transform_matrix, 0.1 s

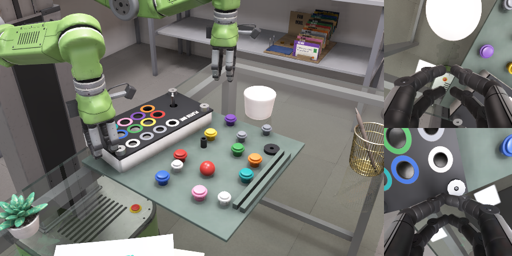R 380 -166 68, 0 1 -100, 89 -45 0, 0, tips 19 -7 147, 18 2 141, -18 5 147, -18 -5 146. L 466 225 112, 0 0 -100, 35 -94 0, 5, tips 19 11 147, 18 -11 147, -18 -11 147, -18 11 146. Base. Camera 912 -600 551, -47 69 -55, 84 55 -2
right matrix: 0.454 0.891 0.000 0.380 0.891 -0.454 0.009 -0.166 0.007 -0.004 -1.000 0.068; gripper: 0.000; thumb: 0.019 -0.007 0.147; index: 0.018 0.002 0.141; middle: -0.018 0.005 0.147; ring: -0.018 -0.005 0.146
left matrix: 0.938 0.347 0.002 0.466 0.347 -0.938 0.000 0.225 0.002 0.001 -1.000 0.112; gripper: 0.005; thumb: 0.019 0.011 0.147; index: 0.018 -0.011 0.147; middle: -0.018 -0.011 0.147; ring: -0.018 0.011 0.146
base: 0.000 0.000 0.000

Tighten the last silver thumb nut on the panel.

right matrix: 0.760 0.650 0.001 0.382 0.650 -0.760 0.000 -0.160 0.001 0.001 -1.000 0.064; thumb: 0.019 0.010 0.139; index: 0.018 -0.004 0.139; middle: -0.018 -0.015 0.136; ring: -0.018 0.014 0.136
left matrix: 0.938 0.347 0.000 0.468 0.347 -0.938 0.000 0.225 -0.001 0.000 -1.000 0.111; index: 0.018 -0.011 0.146; ring: -0.018 0.011 0.147
